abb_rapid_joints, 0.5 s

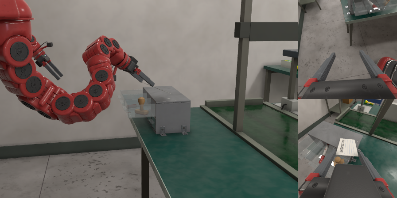R joints 6 15 31 33 57 -37 48, 670 -289 1001, 73 -25 -63, -36 -93 -5, 75. L joints 73 24 -31 13 21 -37 126, 684 280 966, 40 -49 -77, -78 -63 -1, 80. Torso joints 578. Camera -453 -1054 1265, 81 54 -24, 56 -83 0
T_ROB_R: MoveAbsJ [5.5,15.2,31.0,33.4,57.3,-37.2,48.4], vmax, fine, tool0;
T_ROB_R: g_MoveTo 74.7;
T_ROB_L: MoveAbsJ [72.8,24.1,-31.4,12.5,20.8,-37.2,126.1], vmax, fine, tool0;
T_ROB_L: g_MoveTo 80.0;
Set_torso [578.0];

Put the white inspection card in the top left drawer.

T_ROB_R: MoveAbsJ [-40.3,16.0,30.4,23.9,8.7,-37.1,46.6], vmax, fine, tool0;
T_ROB_R: g_MoveTo 64.8;
T_ROB_L: MoveAbsJ [73.0,24.1,-31.5,12.4,20.8,-37.2,126.0], vmax, fine, tool0;
